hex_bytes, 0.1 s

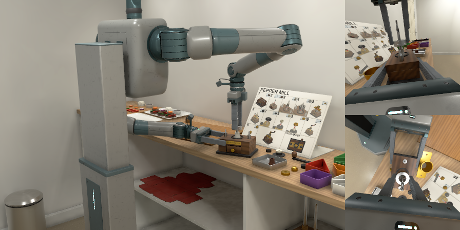R 284 474 1839, 0 100 0, 47 0 88, 47. L 243 549 1862, 87 9 -48, -48 0 -88, 100. Base. Camera 607, -1 22 98, 100 3 0

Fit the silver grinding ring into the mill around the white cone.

8037FE833800800800BBA8008008008008008004C2800800800
